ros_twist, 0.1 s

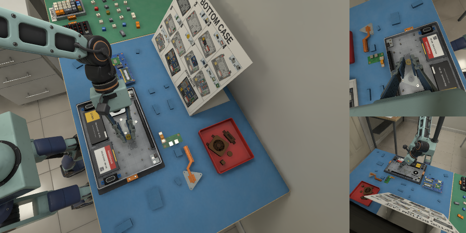R 423 -87 58, -4 -52 -85, -100 9 0, 19. Camera 451 -280 632, 24 30 -92, 89 -45 8

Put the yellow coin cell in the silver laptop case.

twist: {linear: {x: -0.001, y: -0.070, z: -0.071}, angular: {x: 0.00, y: 0.00, z: 0.00}}
gripper: {position: 0.015}
